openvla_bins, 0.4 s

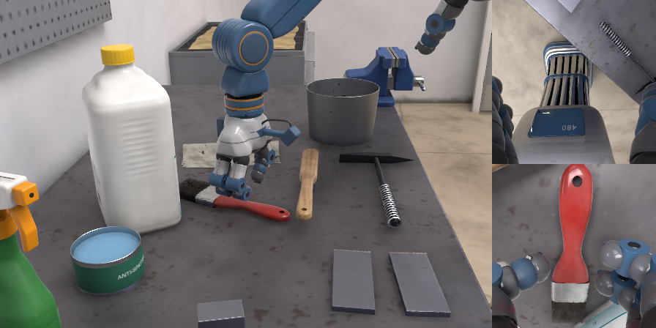R 2 28 816, 3 92 40, -53 35 -77, 38, tips 0 -31 108, 15 30 109, -15 30 109. L 285 -144 622, 3 91 40, -62 -30 73, 115, tips 0 72 116, 15 -71 117, -15 -71 117. Camera 408, -3 -91 -40

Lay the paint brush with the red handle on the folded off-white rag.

127 131 130 129 128 128 83 128 128 128 128 128 128 128 128 128 128 128 128 128 128 128 255 128 128 128 128 128 128 128 128 128
